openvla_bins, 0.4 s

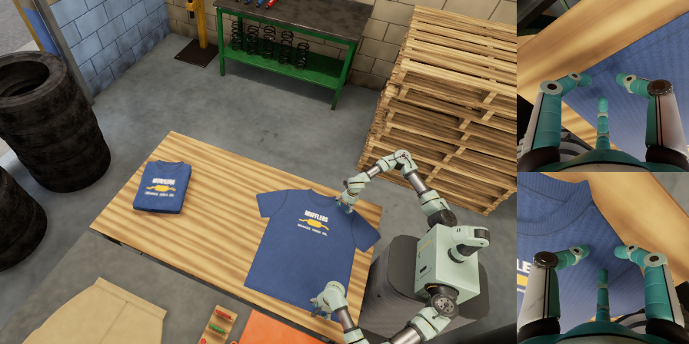R 508 201 1849, -4 61 80, 94 29 -18, 42, tips 0 -31 146, 24 14 146, -24 14 146. L 304 645 1499, -4 60 80, -94 -30 18, 42, tips 0 31 146, 24 -14 146, -24 -14 146. Base. Camera 1604, 4 -60 -80

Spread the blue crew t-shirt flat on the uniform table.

128 135 137 128 128 128 91 128 128 128 128 128 128 128 128 128 128 135 137 128 128 128 90 128 128 128 128 128 128 128 128 128 128 128 128
